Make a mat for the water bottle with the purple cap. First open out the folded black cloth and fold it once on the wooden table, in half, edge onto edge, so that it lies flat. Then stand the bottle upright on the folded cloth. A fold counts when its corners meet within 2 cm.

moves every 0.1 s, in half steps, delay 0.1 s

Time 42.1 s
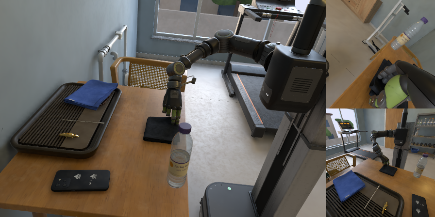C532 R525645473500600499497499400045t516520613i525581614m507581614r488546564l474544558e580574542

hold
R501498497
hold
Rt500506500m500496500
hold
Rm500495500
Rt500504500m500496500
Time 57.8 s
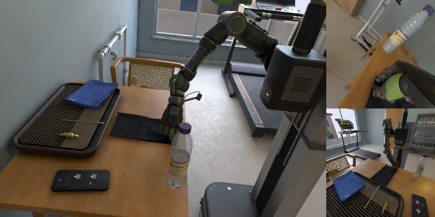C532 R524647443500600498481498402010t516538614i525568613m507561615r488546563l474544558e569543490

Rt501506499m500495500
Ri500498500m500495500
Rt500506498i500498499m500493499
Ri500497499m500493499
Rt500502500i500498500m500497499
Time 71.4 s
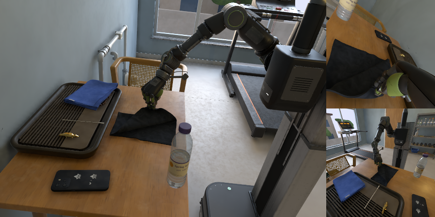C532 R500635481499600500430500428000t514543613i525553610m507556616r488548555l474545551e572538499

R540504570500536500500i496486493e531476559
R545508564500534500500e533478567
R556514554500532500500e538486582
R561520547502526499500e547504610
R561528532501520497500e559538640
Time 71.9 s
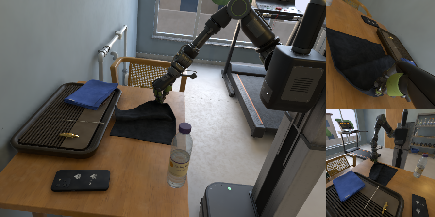C532 R511637497499600500413499451000t514543613i526552610m507556616r488548555l474545551e579532515

R553530520501516497500e563570647
R545528514500514500500e559580619
R534524512501512502500e545566578
R525520505500508500500e532544546
Re516520521
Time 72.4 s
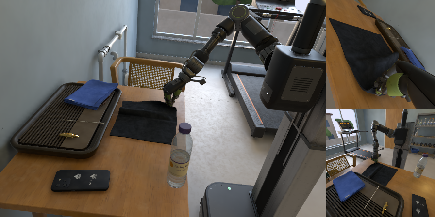C532 R522644502499600500407500463000t514543613i525552610m507556616r488548555l474545551e593547545

R504504500
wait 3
Rt509538478i496488494m497479488
Rt506525488i499497499m499491494r500500501l500500501
Rt503503498i500511503m500507498r500499506l500499505
Rt502486501i500519504m500515500r500499507l500499504
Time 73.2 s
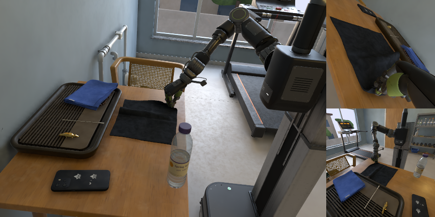C532 R523645503500600500407500463000t514543613i526552610m507557616r488548555l474545551e594549547

R502498499t502482501i499520503m499514499
Rt501482501m499511499r500500504l500500503
Rt500492500i500505500m500504499
Rt500498500i500502500m501500500
Rt500501500m500499500
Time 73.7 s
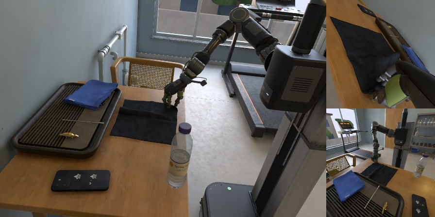C532 R523645503500600500407500463027t516528613i525571614m507573614r488546563l474544557e595549548

hold
R501494497i501502500
R499480498
R501464497
R500450493501498502500e506440468
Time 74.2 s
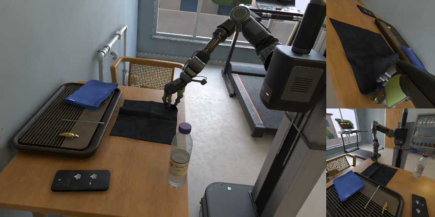C532 R523643503500600500407500463026t517528613i525568614m507572614r488546564l474544558e595548547

R498450482501492502500e495432451
R491462463500482500500e470426420
R485478448500474500500e447424377
R480486435501468502500e438432345
R481490426500464500500e447460358
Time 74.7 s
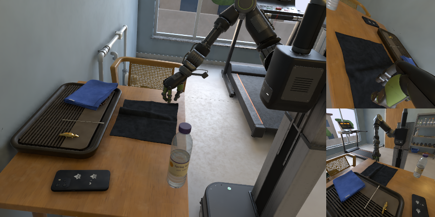C532 R521634495499600500413499452025t517528613i526568614m507572614r488546564l474544558e591532531

R484490423500462500500e461488394
R485492424498460501500
R483490425498460501500
R481492426498462501500
R484492434498468501500
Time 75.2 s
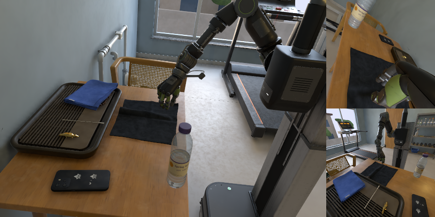C532 R517632477499600499433499426025t517528613i526568614m507572614r488546564l474544558e581528505

R489494450498476501500
R494494473
R500498488500496500500
hold
hold
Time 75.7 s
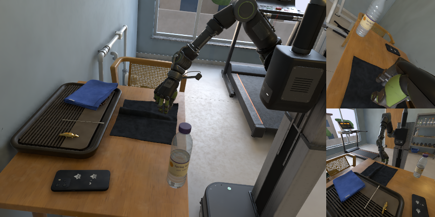C532 R515631468499600498444498417025t517528613i526568614m507572614r488546564l474544558e578530498

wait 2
R476504492500506500500
R448510481500514500500
R422518471501522502500
R409520466501526502500e463554457
R401522464501528502500e462566455
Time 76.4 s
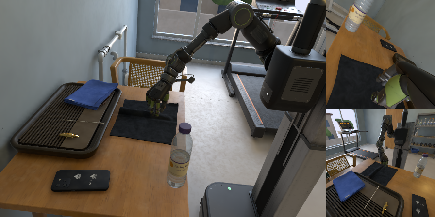C532 R504634465499600499436498423025t517528613i526568614m507572614r488546564l474544558e574535493

R398520463501528502500e462576463
R401522464499528503500e464584471
R406522465499526503500e469592477
R425530472499520503500
R448534481499512503500
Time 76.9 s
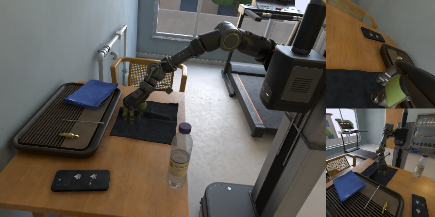C532 R480640456499600499421499439025t517528613i526568614m507572614r488546564l474544558e566554484

R469538489
R483534492
R493526497
R496514498
R498506494
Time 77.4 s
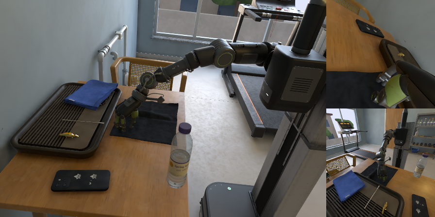C532 R474648453499600499419498442025t517528613i526568614m507572614r488546564l474544558e563570482

R500502488
R500502481
R499502477
R501502476
R500502478
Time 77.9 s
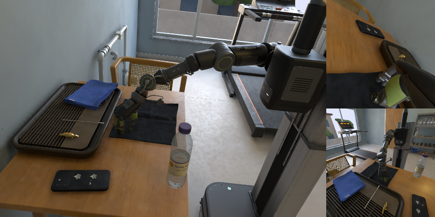C532 R473648450498600499419498442026t516528613i526568614m507572614r488546564l474544558e563574481

R501500487
Rt501500501
hold
hold
hold
R503484498t501500500
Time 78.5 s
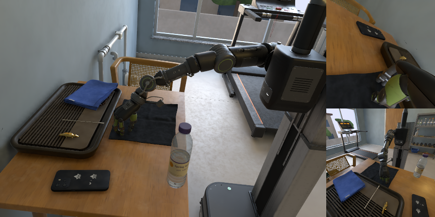C532 R473648448498600499419498442025t516528614i526568614m507572614r488546564l474544558e564575480

R507466496
R523458495500490500500
R544464495500478500500e505420516
R566474491500468500500e506416532
R578480488500462500500
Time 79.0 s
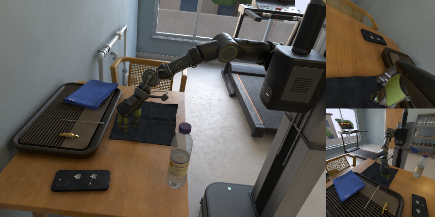C532 R479641447498600499424498435025t517528614i526568614m507572614r488546564l474544558e564564480

R584486487500458500500
R584486487499458498500
R584486487499458498500
R582486488501458497500
R582486488502458499500
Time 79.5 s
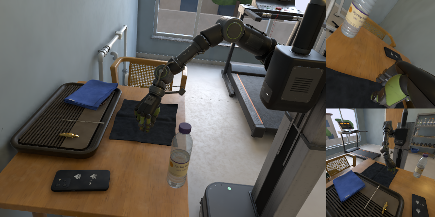C532 R499638444498600498451497413025t517528614i526568614m507572614r488546564l474544558e567548488

R579488490500460500500
R573490491499464498500
R558490494499472498500
R534494495501482497500
R515496497
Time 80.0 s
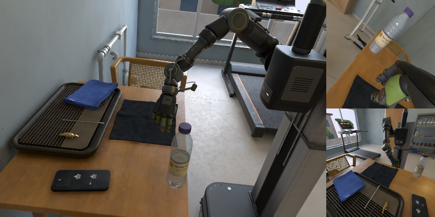C532 R516635442499600497478497403025t517528614i526568614m507572614r488546564l474544558e571540492

hold
R500500500500500500500
hold
hold
R516512492500498500500i500504500
R530528488500494500500
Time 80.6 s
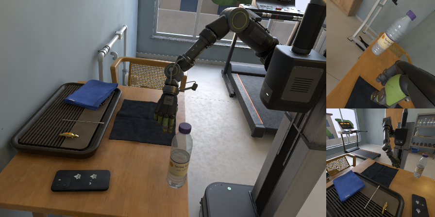C532 R516635442500600498480498402025t517528614i526568614m507572614r488546564l474544558e571540492

R536544486500492500500
R528548489501492502500e484526512
R519544493
R508534497
R502520499
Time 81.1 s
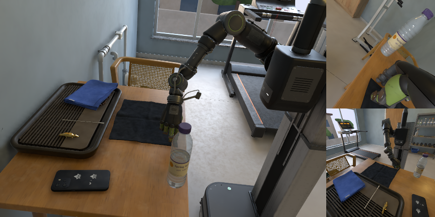C532 R523645439499600498485498401026t517528614i525568613m507572614r488546564l474544558e568544494

R500512500
hold
R502502499
Rt499499499
hold
hold
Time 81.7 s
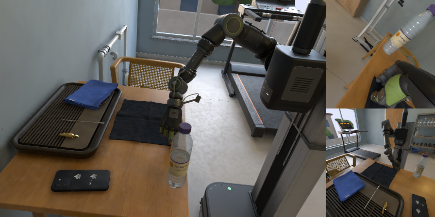C532 R523648439499600498485498401026t516528613i525568613m507572614r488546564l474544558e567546493

Rt500504500i500494499m500496500
hold
Ri500494499
Rt500504500i501495499m500496500
Rt500504500i501496499m500496500
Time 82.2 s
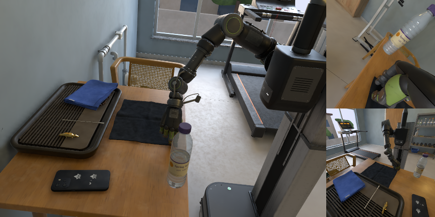C532 R523648439499600498485498401017t516530613i525560612m507568614r488546564l474544558e567546493

Rt500505500i500496499m500496500
Rt500505500i500496499m500496500
Rt500505500i500496499m500496500
Rt500506500i500496499m500496500
Rt500506500m500496500
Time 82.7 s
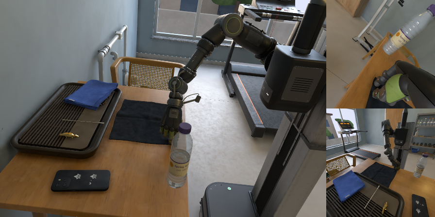C532 R523648439499600498485498401007t516535614i526554610m507563614r488546564l474544558e567546493

Rt500507499m500495500
Rt501507499m500495500
Rt501507499m500495500
Rm500494500
Rt501506499m500493499
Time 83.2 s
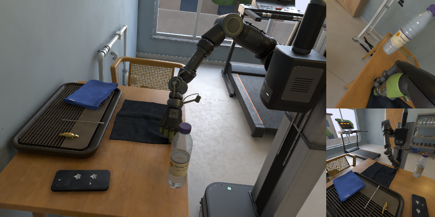C532 R523648439499600498485498401000t516541614i526552610m507558615r488546564l474544558e567546494

Rt501507498m500493499
Rm500497499
Rt502518494i498494498m498490495r500500499
Rt505532484i496489494m497484490r500500497l500500498
Rt508542474i494484491m497478486
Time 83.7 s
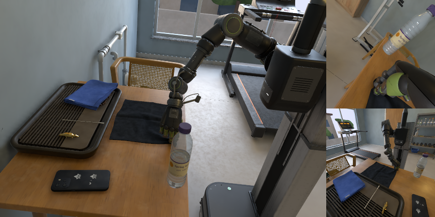C532 R523648439499600498485498401000t516543613i525551610m506555616r488547563l474544558e567546494

Ri495486492
Rr500500498l500500498
R498498501t508538476r500500498
R495490503502502499500r500500498l500500498
R488478508502506499500r500500498
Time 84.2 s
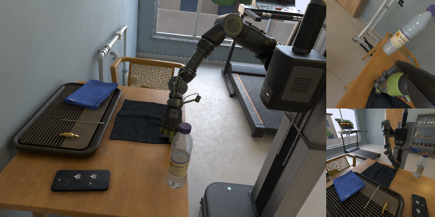C532 R523648439499600498485498401000t515546612i525550609m506555615r488547560l474544555e567546494

R485468510502508499500r500500498l500500498
R486468511502506499500r500500498
R488472510502504499500r500500498l500500498
R492482505502504499500r500500498
Rl500501499
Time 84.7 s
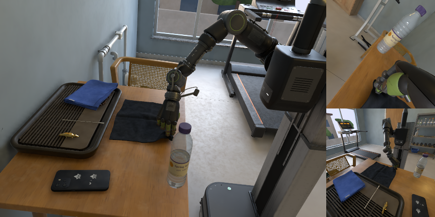C532 R519641442500600499480499402000t515546612i525550609m506555615r488547557l474544552e569542492

Rr499501499
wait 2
R492494505500504500500r500501499
R477488512500508500500
R460482523500514500500
R451478534500520500500
